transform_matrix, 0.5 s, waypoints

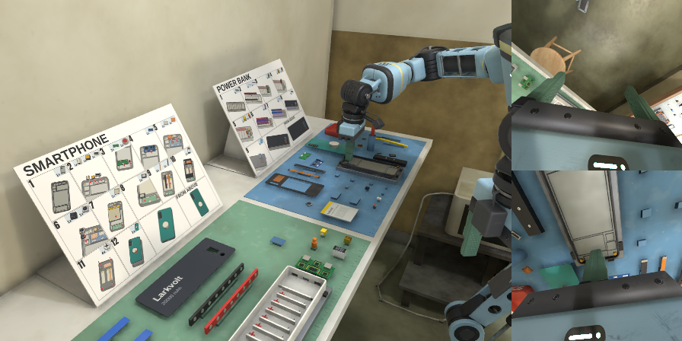R 442 -348 855, 0 -1 -100, 36 93 -1, 0. L 290 389 1040, 0 0 -100, -25 97 0, 110. Base. Camera 530 855 1418, 15 -87 -46, -98 -17 0
right matrix: -0.935 0.356 -0.001 0.442 0.356 0.935 -0.006 -0.348 -0.001 -0.006 -1.000 0.855; gripper: 0.000
left matrix: -0.967 -0.255 -0.004 0.290 -0.255 0.967 0.001 0.389 0.003 0.002 -1.000 1.040; gripper: 0.110
base: 0.000 0.000 0.000

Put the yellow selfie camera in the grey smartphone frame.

right matrix: -0.935 0.356 -0.001 0.442 0.356 0.935 -0.006 -0.348 -0.001 -0.006 -1.000 0.856; gripper: 0.013
left matrix: -0.967 -0.255 -0.003 0.290 -0.255 0.967 0.001 0.389 0.003 0.002 -1.000 1.041
